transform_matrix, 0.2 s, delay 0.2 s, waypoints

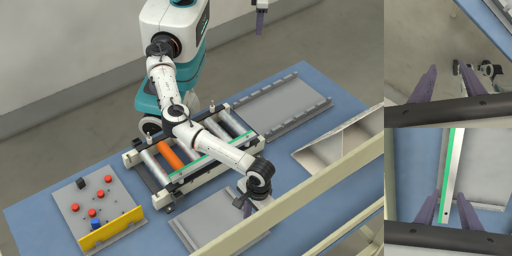R 465 -641 83, 0 0 -100, -76 65 0, 42. L 331 296 159, 0 0 -100, 16 -99 0, 52. Base. Camera 481 -1326 1248, -19 65 -74, 97 26 -2
right matrix: -0.654 -0.756 -0.001 0.465 -0.756 0.654 0.002 -0.641 -0.001 0.002 -1.000 0.083; gripper: 0.042
left matrix: 0.987 0.162 0.000 0.331 0.162 -0.987 0.000 0.296 0.000 0.000 -1.000 0.159; gripper: 0.052
base: 0.000 0.000 0.000

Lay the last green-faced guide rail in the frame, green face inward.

right matrix: -0.655 -0.756 0.001 0.451 -0.756 0.655 0.002 -0.666 -0.002 0.001 -1.000 0.073
left matrix: 0.987 0.163 -0.001 0.331 0.163 -0.987 -0.004 0.296 -0.002 0.004 -1.000 0.159
base: 0.000 0.000 0.001
